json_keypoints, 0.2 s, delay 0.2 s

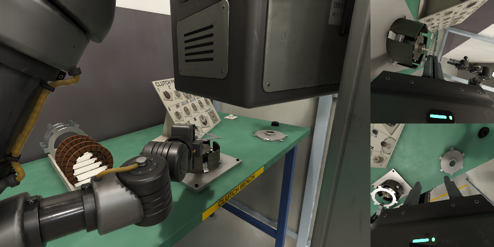R 442 -282 243, 0 0 -100, 0 -100 0, 58. L 297 58 117, 73 -67 -18, 13 -12 98, 2. Base. Camera -177 302 328, 87 -40 -29, -43 -90 -4
{"right": {"points": [441.4, -281.4, 362.6, 441.8, -242.9, 242.5, 441.5, -320.4, 242.7]}, "left": {"points": [210.2, 137.5, 138.2, 298.6, 56.3, 128.0, 295.8, 59.0, 106.1]}, "base": [0.0, 0.0, 0.000]}

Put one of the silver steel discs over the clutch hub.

{"right": {"points": [442.2, -281.1, 362.0, 442.5, -242.7, 241.9, 442.2, -320.3, 242.1]}, "left": {"points": [209.2, 137.8, 122.6, 297.3, 56.4, 111.4, 294.8, 58.9, 91.7]}}
